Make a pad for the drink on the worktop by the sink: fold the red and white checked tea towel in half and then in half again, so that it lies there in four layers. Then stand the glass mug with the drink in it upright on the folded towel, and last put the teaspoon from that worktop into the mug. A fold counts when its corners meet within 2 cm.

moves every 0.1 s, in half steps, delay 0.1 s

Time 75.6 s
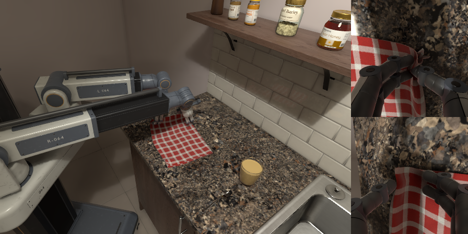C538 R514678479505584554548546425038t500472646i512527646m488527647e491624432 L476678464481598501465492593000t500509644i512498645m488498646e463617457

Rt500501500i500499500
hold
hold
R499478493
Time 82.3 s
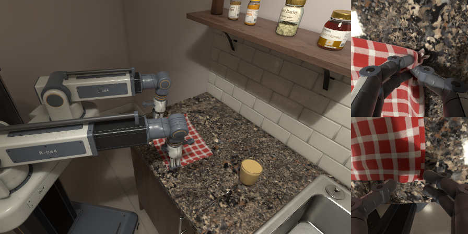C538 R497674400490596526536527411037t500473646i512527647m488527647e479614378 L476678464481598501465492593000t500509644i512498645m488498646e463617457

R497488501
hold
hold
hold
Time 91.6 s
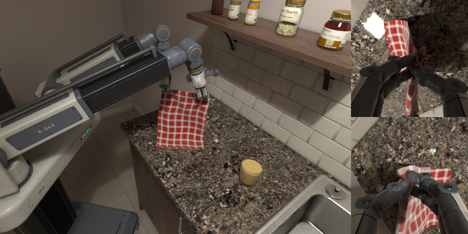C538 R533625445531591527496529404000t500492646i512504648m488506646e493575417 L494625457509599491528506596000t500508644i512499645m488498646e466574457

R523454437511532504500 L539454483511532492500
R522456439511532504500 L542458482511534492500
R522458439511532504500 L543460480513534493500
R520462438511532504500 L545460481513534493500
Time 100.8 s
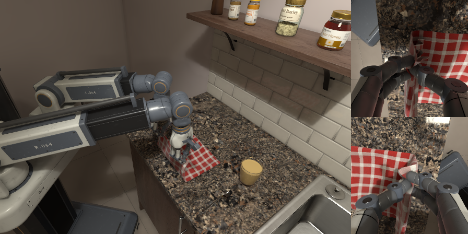C538 R507660383506600504427507432000t500493646i512503647m488505646e479603375 L485660418494600506585502553000t500508644i512499645m488498646e464604419

R520550513507500492500 L519550515506500489500
R540538526509500487500 L539540528508500481500
R553526536510500482500 L551528537510500478500
R557518538511500479500 L554518539512500474500
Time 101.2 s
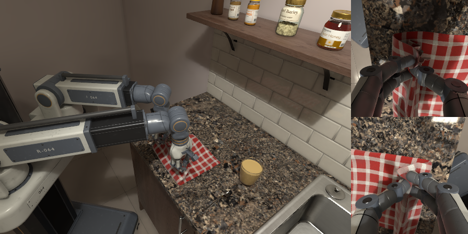C538 R513670387513599508428515432000t500493646i512503647m488505646e481611377 L490670422502599510585493553000t500508644i512499645m488498646e465611421

R556510535514500478500 L552512538513502473500
R551508532514500478500 L550508534514502474500
R542504527513500480500 L539506528514500478500
R530502521510500485500 L530504521510500482500
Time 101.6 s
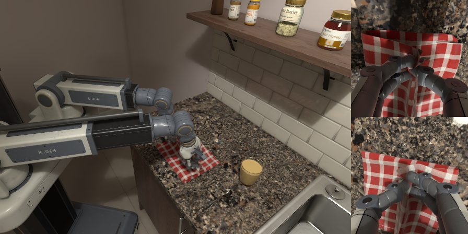C538 R525674394528595517432532434000t500493646i512503647m488505646e484616378 L502673430520596519582473550000t500508644i512499645m488498646e465615422

R515500510507500492500 L516500513506500489500
R505498503 L503498506503500495500
hold
hold
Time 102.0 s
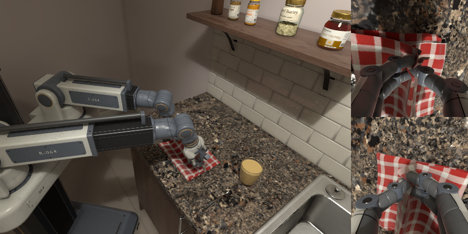C538 R528674397532592521433538436000t500493646i512503647m488505646e484617378 L505674432526594523580466549000t500508644i512499645m488498646e465616422

hold
hold
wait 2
R489484494497500501500 L488486493498500504500
R478470486494500506500 L478474486495500509500
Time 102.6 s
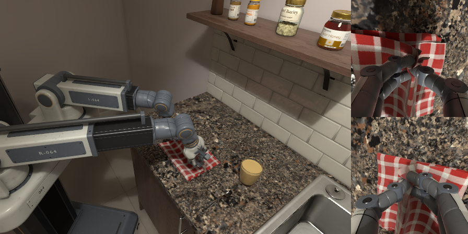C538 R528673396532593520433537435000t500493646i512503647m488505646e484616378 L505673431525594522580467549000t500508644i512499645m488498646e465615422

R466458479494500511500 L466460479495500513500
R460448474493500512500 L459450475493500517500
R454444471491500513500 L454444472492498519500
R451442469490500515500 L453444470489498519500
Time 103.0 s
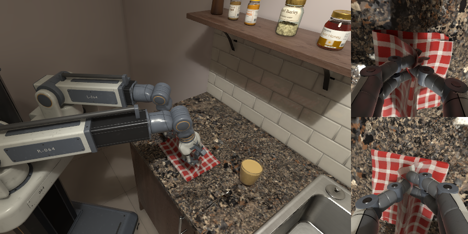C538 R519664391524596515431528434000t500493646i512503647m488505646e480606376 L497664426514597518583478551000t500508644i512499645m488498646e463606420

R451444469490502515500 L453446470489500519500
R453446470491502516500 L453448470492500519500
R456452472492500514500 L454454472493500517500
R460458474493500512500 L457460474492498514500
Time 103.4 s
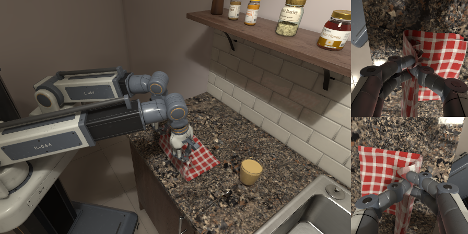C538 R510653384514599509428516433000t500493646i512503647m488505646e477597374 L487653420502599512585492552000t500508644i512499645m488498646e462597418

R463470475492500511500 L462470477492498514500
R467478477492500511500 L466480479494500515500
R468484480494500511500 L469486481495500513500
R471488482495500509500 L471490482496500511500
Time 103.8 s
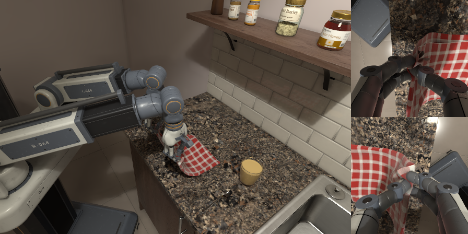C538 R502649380507600504427508432000t500493646i512503647m488505646e474592372 L480649415493599507585502553000t500508644i512499645m488498646e460594416

R482492488 L481494489498500508500
R493494496498500504500
hold
hold
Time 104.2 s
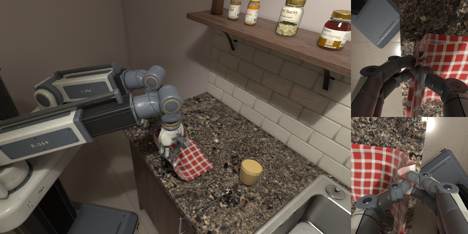C538 R500648378504600502427505432000t500493646i512503647m488505646e473592372 L477648414489599506585506553000t500508644i512499645m488498646e460594416

hold
hold
hold
hold
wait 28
